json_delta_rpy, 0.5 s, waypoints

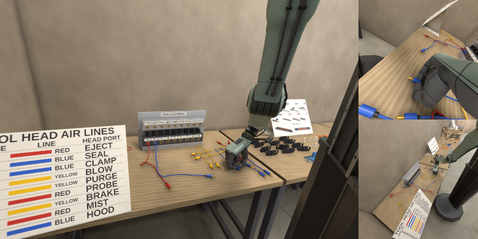R 131 -382 0, -11 11 -99, 73 68 0, 0, tips 23 41 128, 25 68 130, 8 52 83, -13 49 74. Base. Camera 103 386 491, 41 -85 -32, -89 -45 6

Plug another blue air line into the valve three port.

{"arm": {"position": {"x": 0.0, "y": 1.0, "z": 31.5}, "rotation": {"roll": 0.6, "pitch": 0.1, "yaw": 0.0}, "grip": 0.01, "thumb": {"thumb_x": 0.0, "thumb_y": 6.0, "thumb_z": -1.0}, "index": {"index_x": 0.0, "index_y": -6.0, "index_z": -2.0}, "middle": {"middle_x": 0.0, "middle_y": 1.1, "middle_z": -6.8}, "ring": {"ring_x": 0.0, "ring_y": 1.8, "ring_z": -5.8}}}
